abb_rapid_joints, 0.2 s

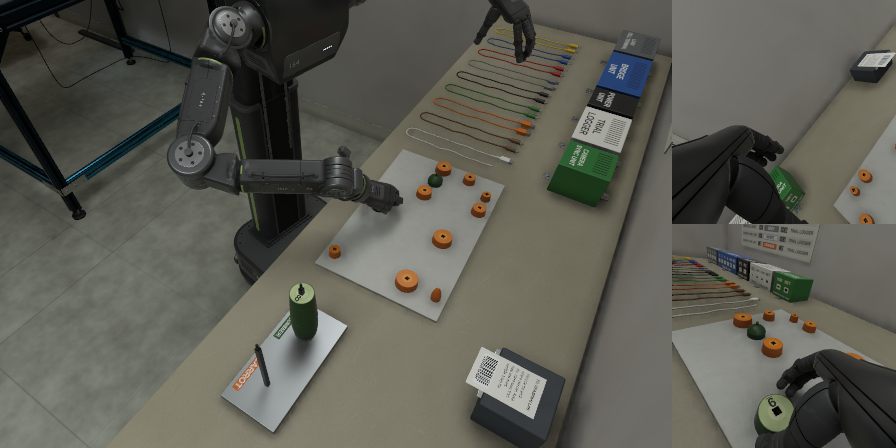R joints 46 52 -62 104 87 -48 7, 473 -114 33, -30 37 -88, 78 62 0, 47, tips 13 9 105, 20 68 105, 5 69 105, -9 34 55, -18 32 50. L joints 134 31 -112 93 95 -71 60, 566 108 371, 0 0 -100, -100 0 0, 81, tips 13 10 103, 18 -89 104, 3 -90 105, -11 -90 102, -24 -88 86. Torso joints 731. Base. Camera 951 -752 828, -47 47 -75, 71 70 0
T_ROB_R: MoveAbsJ [46.2,52.0,-61.5,103.7,87.2,-48.4,7.1], vmax, fine, tool0;
T_ROB_R: g_MoveTo 46.9;
T_ROB_R: Set_thumb [13.2,9.0,104.5];
T_ROB_R: Set_index [20.2,68.3,105.2];
T_ROB_R: Set_middle [5.4,68.8,105.4];
T_ROB_R: Set_ring [-8.6,33.6,55.2];
T_ROB_R: Set_little [-18.1,32.5,49.6];
T_ROB_L: MoveAbsJ [133.5,30.9,-112.2,92.6,95.0,-71.1,59.8], vmax, fine, tool0;
T_ROB_L: g_MoveTo 80.6;
T_ROB_L: Set_thumb [12.7,10.3,103.3];
T_ROB_L: Set_index [17.7,-89.1,104.2];
T_ROB_L: Set_middle [3.3,-89.6,105.2];
T_ROB_L: Set_ring [-10.5,-90.1,102.1];
T_ROB_L: Set_little [-23.7,-87.9,85.7];
Set_torso [730.7];
Set_base [0.0,0.0,0.0];

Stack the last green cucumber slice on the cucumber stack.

T_ROB_R: MoveAbsJ [45.5,51.6,-61.8,102.9,86.9,-47.7,6.3], vmax, fine, tool0;
T_ROB_R: g_MoveTo 38.7;
T_ROB_R: Set_thumb [12.2,12.3,104.5];
T_ROB_R: Set_index [20.2,63.3,105.2];
T_ROB_R: Set_middle [5.4,63.8,105.4];
T_ROB_R: Set_ring [-8.6,33.6,54.5];
T_ROB_R: Set_little [-17.5,32.5,49.0];
